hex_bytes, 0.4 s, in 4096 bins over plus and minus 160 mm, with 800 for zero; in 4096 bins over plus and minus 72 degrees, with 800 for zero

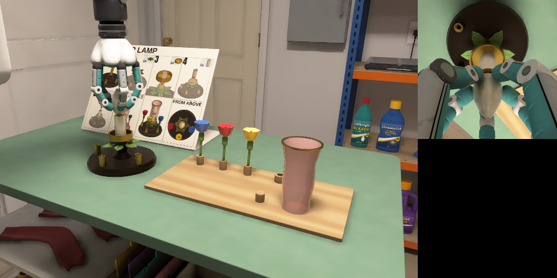R -214 184 790, 0 100 0, 92 0 -40, 28, tips 0 -21 147, 21 -7 147, 13 19 148, -13 18 147, -21 -6 147. Base. Camera 338, 0 33 95, 100 -1 0

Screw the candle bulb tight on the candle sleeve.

7FD806806804809D1DEB3800800800800800800800800800800800800800800800800800800
